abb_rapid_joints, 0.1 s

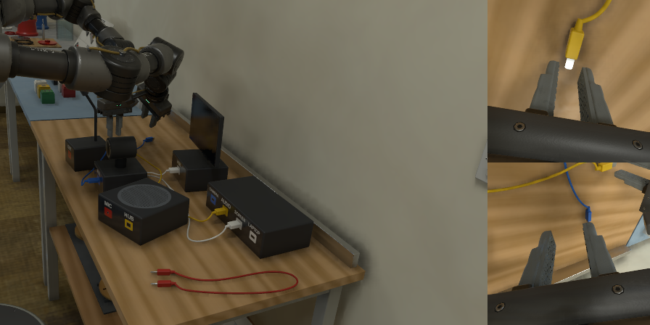R joints 78 -17 -77 50 -65 1 113, 524 239 146, -8 58 -81, -59 62 51, 31. L joints 93 59 -123 111 -62 -9 -99, 421 419 32, -1 0 -100, -85 -53 0, 22. Torso joints 731. Base. Camera 412 -1244 635, 26 89 -38, 96 -24 12
T_ROB_R: MoveAbsJ [77.9,-16.7,-76.6,49.5,-65.4,1.1,112.6], vmax, fine, tool0;
T_ROB_R: g_MoveTo 30.9;
T_ROB_L: MoveAbsJ [93.2,59.0,-122.6,110.9,-61.6,-8.5,-98.8], vmax, fine, tool0;
T_ROB_L: g_MoveTo 22.0;
Set_torso [730.8];
Set_base [0.0,0.0,0.0];

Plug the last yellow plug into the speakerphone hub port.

T_ROB_R: MoveAbsJ [77.9,-16.7,-76.6,49.6,-65.5,1.0,112.7], vmax, fine, tool0;
T_ROB_L: MoveAbsJ [91.5,58.7,-122.7,109.9,-60.1,-9.4,-99.5], vmax, fine, tool0;
